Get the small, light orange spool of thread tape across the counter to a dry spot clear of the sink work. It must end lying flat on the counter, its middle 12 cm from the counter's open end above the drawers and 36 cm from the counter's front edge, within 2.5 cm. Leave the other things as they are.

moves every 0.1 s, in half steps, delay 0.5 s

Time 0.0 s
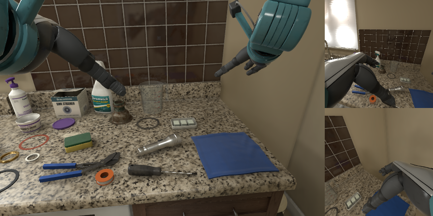C525 R547532381460566564587504550096t515488623i521606624m504606625e580452369 L473516325548566557560522423096t515512623i521394624m504394625e459538223

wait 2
R503502503499504504500
R507504509496510511500
R512506513495516519500
R516508519492524527500e541504510
R521510523489530534500e553504508
R523516524486536540500e564512512
R527520524484542545500e574522514
R529524524482548551500e584526511
R525530523482554557500e588538511
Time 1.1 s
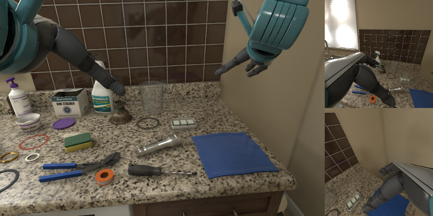C525 R548533383460565565589510545096t515488623i521606624m504606625e584453370 L473516325549566557560522423096t515512623i521394624m504394625e459538223

R523536518478558560500e592548506
R520540514475560563500e597554499
R513544510472564566500e595564494
R506548502469566567500e588578489
R495552496467566569500e579588484
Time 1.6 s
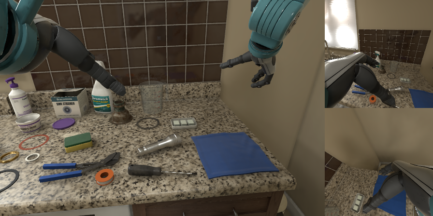C525 R555537390460557572585552507096t515488623i521606624m504606625e602457373 L473516325549566557560522423096t515512623i521394624m504394625e459538223

R483552489463566567500e573596479
R472548483458566567500e560602474
R462544476455562566500e552606467
R452538475454558563500e533608466
R443532471451554558500e520610465
